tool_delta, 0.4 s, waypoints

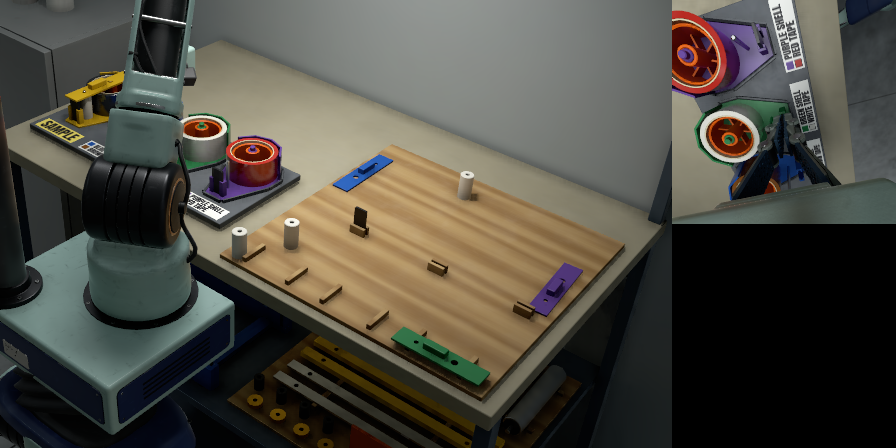R -248 882 1506, 0 100 -1, -61 -1 -79, 3. Base. Camera 954, 4 57 82, 100 -7 0

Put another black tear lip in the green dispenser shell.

R500500501500500500515 B500500500
